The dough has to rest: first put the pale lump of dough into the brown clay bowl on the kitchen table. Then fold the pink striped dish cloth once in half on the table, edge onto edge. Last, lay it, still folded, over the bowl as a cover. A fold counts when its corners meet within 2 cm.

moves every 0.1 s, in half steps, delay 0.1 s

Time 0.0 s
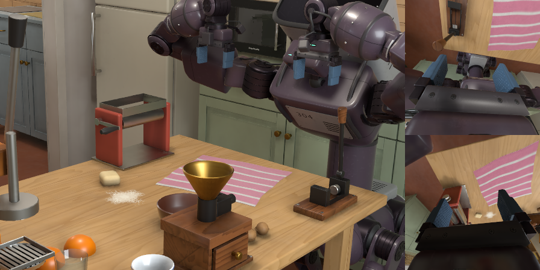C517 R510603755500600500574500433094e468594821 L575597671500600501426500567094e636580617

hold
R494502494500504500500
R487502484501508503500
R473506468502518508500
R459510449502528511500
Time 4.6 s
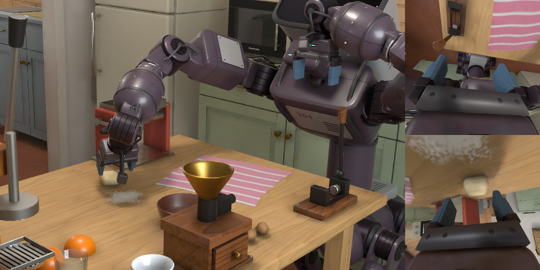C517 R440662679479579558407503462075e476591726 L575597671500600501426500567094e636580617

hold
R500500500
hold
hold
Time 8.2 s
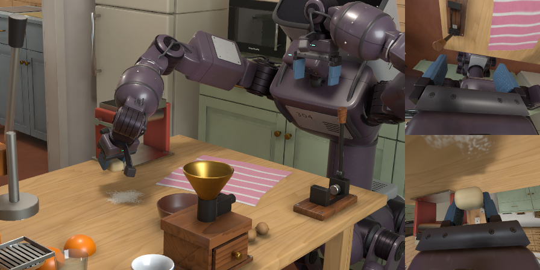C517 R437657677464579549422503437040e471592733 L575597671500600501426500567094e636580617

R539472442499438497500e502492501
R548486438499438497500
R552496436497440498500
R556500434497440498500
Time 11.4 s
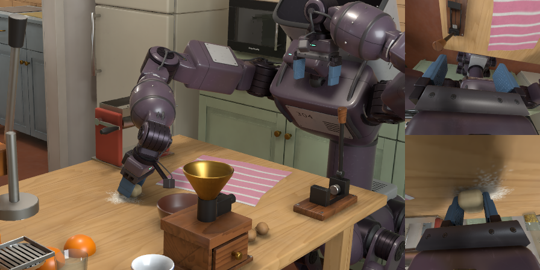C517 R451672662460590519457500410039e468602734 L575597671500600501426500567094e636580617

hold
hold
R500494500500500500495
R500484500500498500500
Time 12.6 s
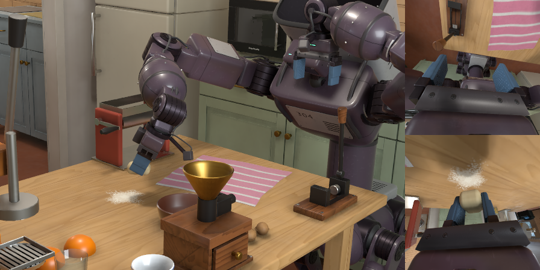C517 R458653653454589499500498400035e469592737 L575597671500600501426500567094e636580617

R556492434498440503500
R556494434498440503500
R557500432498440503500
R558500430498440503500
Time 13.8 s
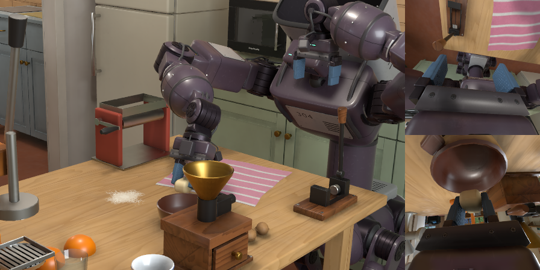C517 R489651617476585453589500455035e479595721 L575597671500600500426500567094e636580617

hold
R500500500
hold
R500506500
R498516499
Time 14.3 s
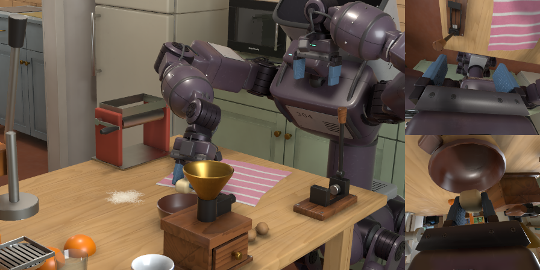C517 R489651617477585453590500456035e479596721 L575597671500600501426500567094e636580617

R499528497
R499538497
R498546496
R498550496
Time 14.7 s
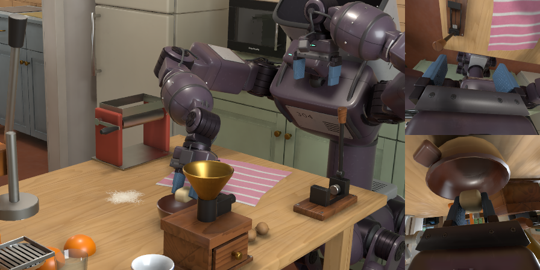C517 R489658616477585453590500456035e479599720 L575597671500600501426500567094e636580617

R499548497
R499540497
R498530499
R498520499
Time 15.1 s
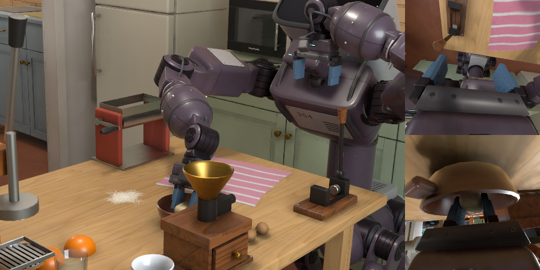C517 R488668616477585453590500456035e480604718 L575597671500600501426500567094e636580617

R500512500
R502508501500500500521
hold
R500502500
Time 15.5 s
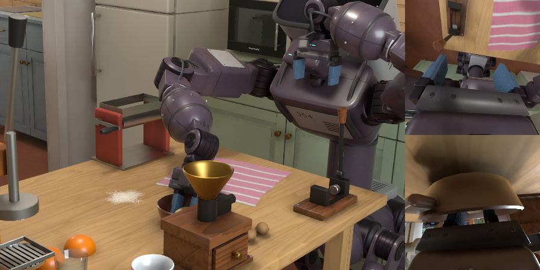C517 R488670616477585453590500456035e480606718 L575597671500600501426500567094e636580617

hold
hold
hold
R500498500
R502490504
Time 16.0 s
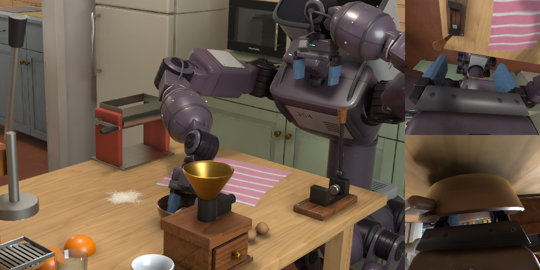C517 R488670616477585453590500456056e480606718 L575597671500600501426500567094e636580617

R503480507
R506464513e495474511
R509452518e493462517
R513440528e491454525
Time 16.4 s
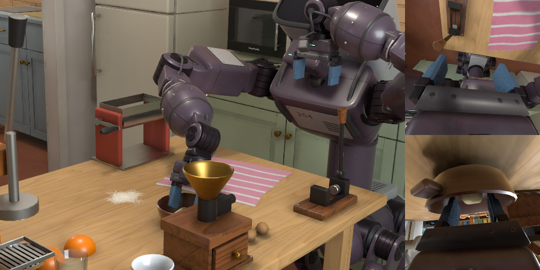C517 R489665618477585453590500456056e479603719 L575597671500600501426500567094e636580617

R515436539
R519436555
R524444569
R525456571
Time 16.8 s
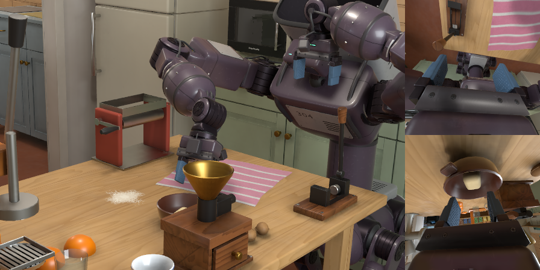C517 R493651628477585452590500456056e476593727 L575597671500600501426500567094e636580618

R522466568e472490549
R516476552e477500538
R510486533e487498523
R506494513
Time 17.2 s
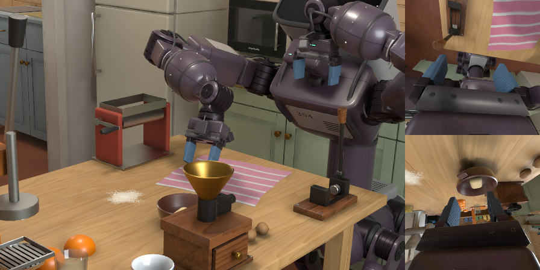C517 R498644640477585452590500456056e470589737 L575597671500600501426500567094e636580617

hold
hold
hold
R500498500
R500486500499500502500e498506503 L502490501e496498499
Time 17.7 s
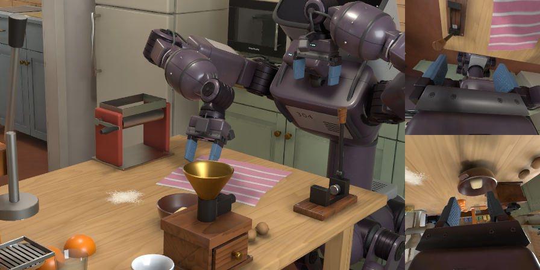C517 R498644641477585453590500456056e470589738 L575597671500600501426500567094e636580617

R502466501e497506508 L504474505499500502500e493490503
R502448504497500501500e502496511 L504456508496500502500e496478509
R502440504499500502500e508488513 L506446506e497470512
R502440501499500502500e516474513 L504444505499500502500e505462518
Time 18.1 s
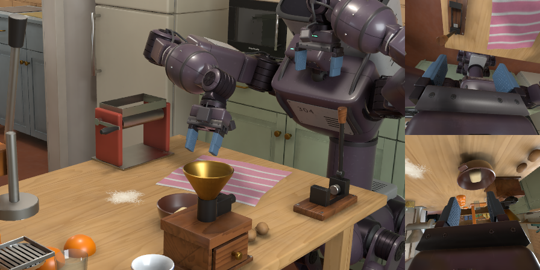C517 R499635642476584451590500456056e470589740 L576590672499600499426500567094e635578618

R503450499499500502500e518468512 L503452502e514460519
R503458499e519468510 L502458501e514462519
R498466499e521470512 L498464499e514464519
R498460499e524466514 L500460500e517458521
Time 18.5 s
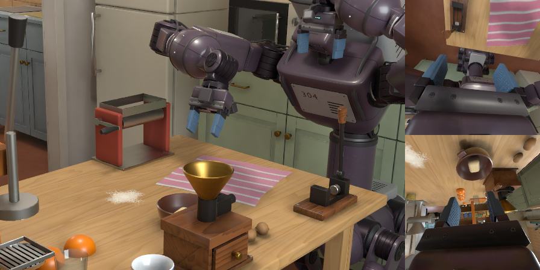C517 R499624642475584451590501456056e474582742 L576579673498600499426500567094e637569622

R502454501e527462513 L502456501e518456524
R502460501e527464513 L500458500e518458524
R498472499e527470510 L498468496e514464522
R497478498501500498500e528474509 L496472492501500498500e513470520
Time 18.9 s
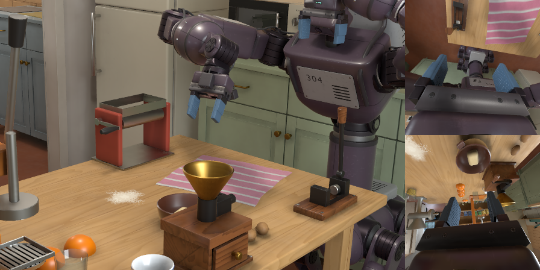C517 R499615642475584451590501456056e479574745 L577570673498600499426500567094e641560627

R499478497501500498500e531476508 L496472495501500498500e510470521
R501486498501500498500e532482507 L495480497501500498500e511474519
R498506499502500497500e518502502 L494496494501500498500e502496508
R495516497e504512498 L494508491e494512498
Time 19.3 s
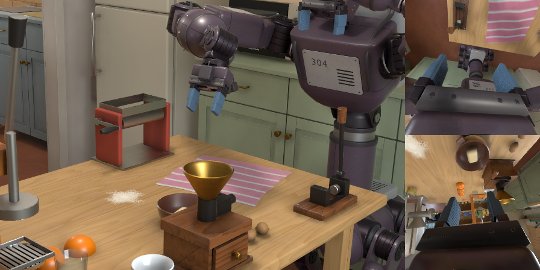C517 R499610642476584452590500456056e486569747 L576565672500600500426500567094e643554632

R495514497 L493508493501500498500e493510496
hold
hold
R500496507501506498500 L499504502499504502500e508492503
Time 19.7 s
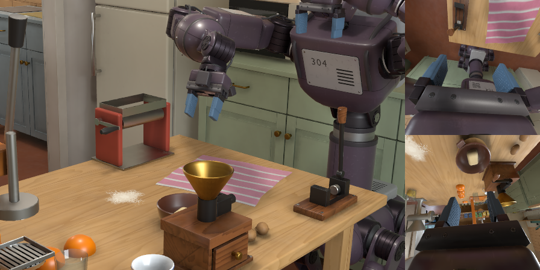C517 R498613641477585452590500456056e486571746 L575566671501600500426500567094e642555631

R491518511503514495500 L484528492500510500500e508490503
R484528521504524491500 L470548487500520500500e502494501
R481524533503534488500 L462558489500530500500e496494502
R479530543505542484500 L454572486500536500500e483506501
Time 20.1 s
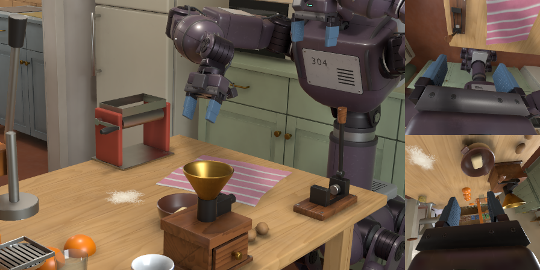C517 R496617645475587457583496444056e485572747 L570574670501600501434500575094e643554632

R474540547507548483500 L446586481499540502500e470530495
R470550549508552481500 L441596477500544500500e459550490
R471546548508552481500 L439596479500544500500
R471540551508550481500 L444592482499544502500
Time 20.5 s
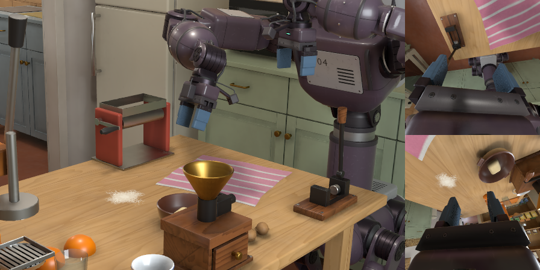C517 R490626655474592471556490418056e482575752 L559592666501600501459500591094e637559631

R474538550508550481503 L447592482499544502494
R474544550508552481500 L451598480500544500500
R474548547508552481504 L456602476500544500486e471554500
R474544547508550481500 L463602476499544502500e478552500
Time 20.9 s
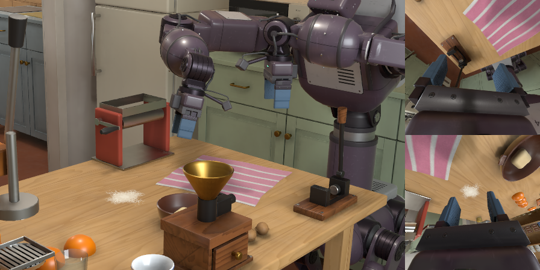C517 R485635666479597485520489403056e479579757 L548613662501600501491499600094e628572630

R475538548508550481503 L468600476499544502478e482554502
R478542548508552481500 L471604476500544500500e481556504
R477544545508550481500 L472606474500542500494e482554505
R478540541507544483500 L475596476499538502500
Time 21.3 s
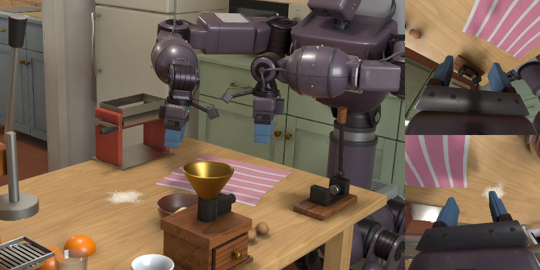C517 R480645676490599496480494402062e477584762 L541635656501600501524499597066e623583631

R481530536504538486500 L479578481499534502500
R488520526502528489500 L486554486499524502500
R492514516502518494503 L491536492500514500500
R497508508502508497500 L494518494500506500500
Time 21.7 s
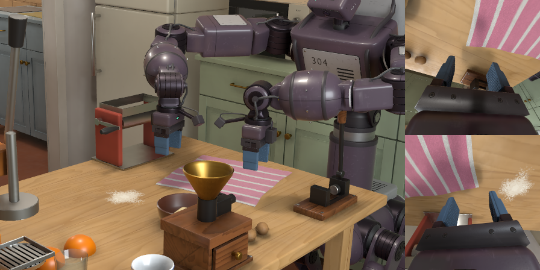C517 R476651683499600500456499410062e475588768 L537650653500600500545500590066e620593632

L498506499500502500497
L499498502500500500497
R500498500500500500503 L500498500500500500497
L500500500500500500497
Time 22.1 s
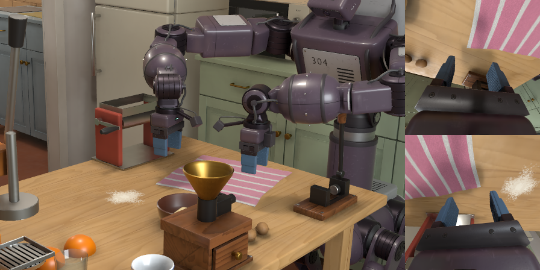C517 R476651684500600501454500411065e474589768 L536652652500600501546499589066e619594633

hold
hold
R500500500
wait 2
Le498482499
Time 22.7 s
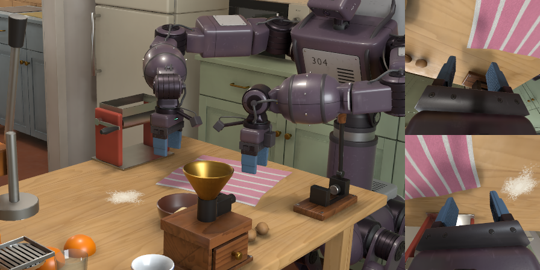C517 R476651684500600501454500411065e474589768 L536652652500600501546499589063e619594633

Le494456498
Le490440501
L500498500e489438505
L499498497e487438508
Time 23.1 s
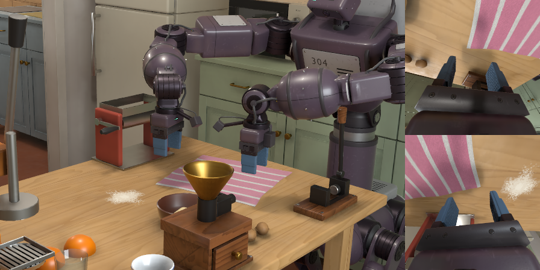C517 R476651684500600501454500411065e474589768 L536652653500600501546499589063e618586633

L499498497499500502500e486438510
Le482440512
L500498500e480440516
Le480442520
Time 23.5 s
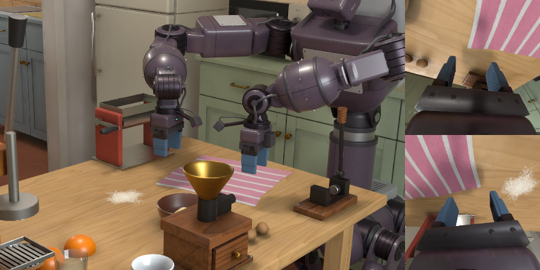C517 R476651684500600501454500411065e474589768 L536652652500600500546500589063e614573635

L500496500e477444523
Le476446525
Le475450527
Le473452530
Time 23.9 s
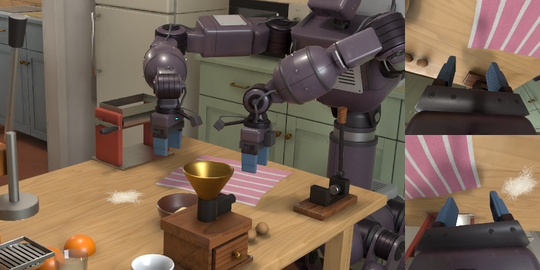C517 R476651684500600501454500411065e474589768 L536652652500600501546500589063e610561640

L498496499500502500500e473452533
L500496500e472456534
Le478468526
hold
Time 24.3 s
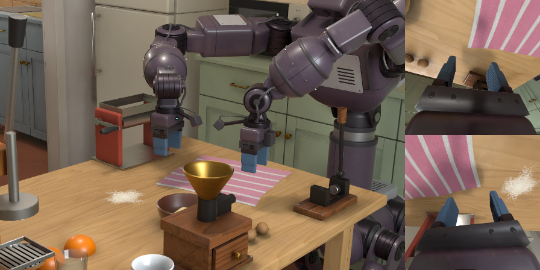C517 R476651684500600500454500411065e475589768 L536652652500600501547499589063e604551646

hold
hold
hold
hold
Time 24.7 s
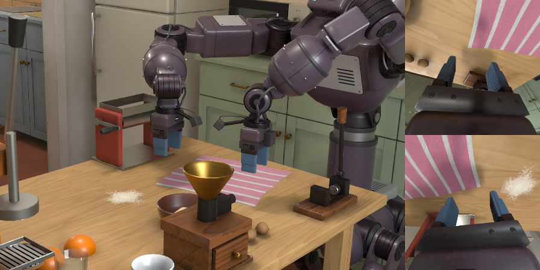C517 R476651684500600500454500411065e474589768 L536651652500600501546499589063e603549648

Re502486497
Re503466492
Re505456489
Re506456487 L500500500
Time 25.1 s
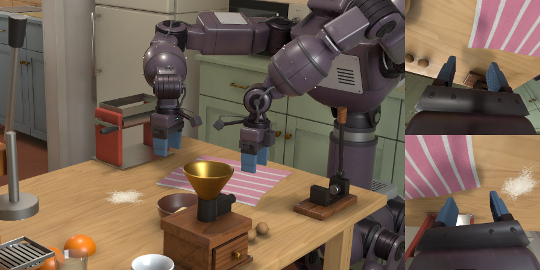C517 R476651684500600500454500411065e475586767 L536652652500600501547499589063e603549648

R500502500e507456486
Re507458486
Re510458485
Re512458482
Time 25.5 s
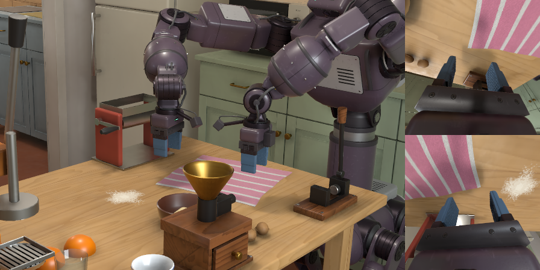C517 R476651684500600500453500411065e476576765 L536652652500600501547499589063e602550648

Re514458483
Re515462481
hold
hold
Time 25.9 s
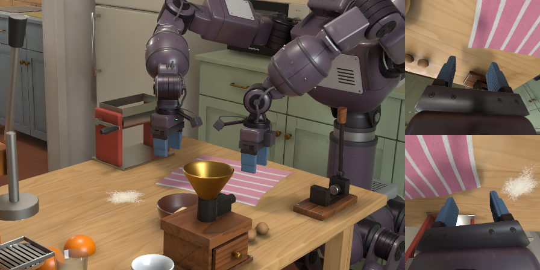C517 R476651684500600500454500411065e479568761 L536652652500600501547499589063e602550648

hold
hold
hold
R500500500500500500495 L500500500500500500497
R498508499 L500508500
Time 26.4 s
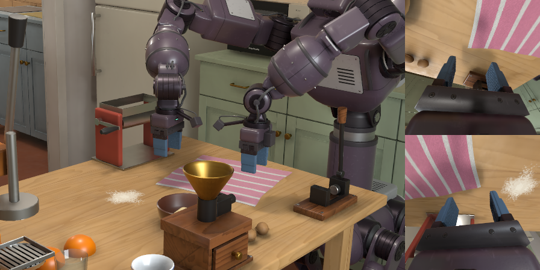C517 R476651684500600500454500411065e479567761 L536652652500600501547499589063e602550648

R498520499500500500484e503506492 L500518500500500500486e501518491
R494534498 L500534500e501534484
R491546499500500500470 L501546498497500501487e499544483
R491560499 L502560501e491546489
